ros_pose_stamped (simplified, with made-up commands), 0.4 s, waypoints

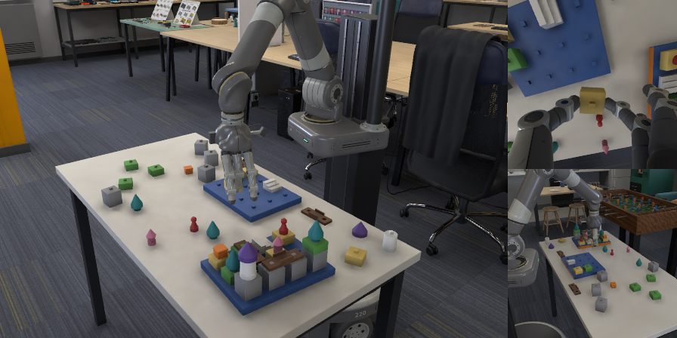R 505 308 122, 1 0 -100, 4 100 0, 38, tips 0 -32 176, 30 95 176, 0 29 178, -30 95 176. Base. Camera 854 1399 684, -32 -85 -42, -94 35 0
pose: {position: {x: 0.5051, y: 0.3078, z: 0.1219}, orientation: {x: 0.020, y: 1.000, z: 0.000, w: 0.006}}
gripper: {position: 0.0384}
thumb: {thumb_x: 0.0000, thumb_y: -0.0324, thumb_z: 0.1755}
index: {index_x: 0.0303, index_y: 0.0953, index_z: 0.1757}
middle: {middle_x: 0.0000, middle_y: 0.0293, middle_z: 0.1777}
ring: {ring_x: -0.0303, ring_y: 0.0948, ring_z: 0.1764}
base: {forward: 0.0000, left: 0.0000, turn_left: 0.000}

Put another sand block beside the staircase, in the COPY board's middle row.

pose: {position: {x: 0.4151, y: 0.2441, z: 0.1160}, orientation: {x: -0.139, y: 0.990, z: 0.001, w: 0.000}}
gripper: {position: 0.0242}
thumb: {thumb_x: 0.0000, thumb_y: -0.0207, thumb_z: 0.1725}
index: {index_x: 0.0303, index_y: 0.0955, index_z: 0.1754}
middle: {middle_x: 0.0000, middle_y: 0.0124, middle_z: 0.1730}
ring: {ring_x: -0.0303, ring_y: 0.0950, ring_z: 0.1764}
base: {forward: 0.0002, left: 0.0000, turn_left: 0.000}
